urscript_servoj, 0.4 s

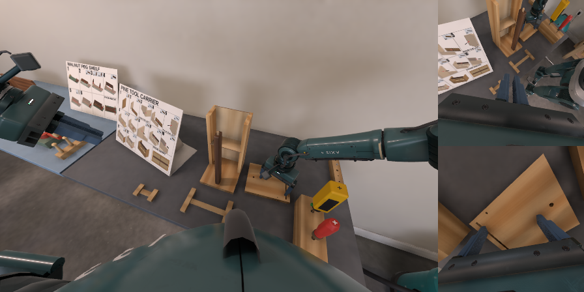R joints 88 32 -126 89 -92 53 -83, 464 -184 27, 0 0 -100, 62 79 0, 104. L joints 89 101 -73 125 124 -72 138, 341 314 356, 28 -57 -77, -91 -42 -2, 9. Torso joints 483. Base. Head 6 46. Camera 109 8 593, 69 7 -72, 10 -100 0
servoj([1.5289, 0.5516, -2.1922, 1.5532, -1.6079, 0.9278, -1.4502]) # right
rq_move(14) # right
servoj([1.5505, 1.7606, -1.2662, 2.1779, 2.1673, -1.2614, 2.4131]) # left
rq_move(234) # left
set_torso([0.483])
set_base([0.000, 0.000, 0.0000])
set_head([0.0990, 0.7983])

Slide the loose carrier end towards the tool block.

servoj([1.5158, 0.5503, -2.1978, 1.5493, -1.6087, 0.9209, -1.4500]) # right
rq_move(12) # right
servoj([1.5505, 1.7565, -1.2653, 2.1758, 2.1660, -1.2623, 2.4159]) # left
rq_move(233) # left
set_base([-0.013, 0.004, -0.0001])
set_head([0.0978, 0.7981])
